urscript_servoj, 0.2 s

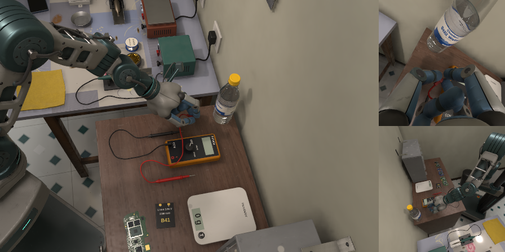R joints -88 11 32 115 31 0 129, 338 590 79, 61 35 -71, 49 -87 0, 5, tips 0 -12 158, 18 0 158, 0 11 159, 23 0 98. Torso joints 543. Camera 543 138 923, -20 44 -88, 83 54 8
servoj([-1.5383, 0.1879, 0.5603, 2.0067, 0.5434, -0.0081, 2.2441])
rq_move(248)
set_thumb([0.000, -0.012, 0.158])
set_index([0.018, 0.000, 0.158])
set_middle([0.000, 0.011, 0.159])
set_ring([0.023, 0.000, 0.098])
set_torso([0.543])

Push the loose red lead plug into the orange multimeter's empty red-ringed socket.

servoj([-1.4578, 0.1885, 0.3880, 2.2489, 0.4080, -0.1559, 2.0894])
rq_move(255)
set_thumb([0.000, -0.009, 0.157])
set_middle([0.000, 0.004, 0.155])
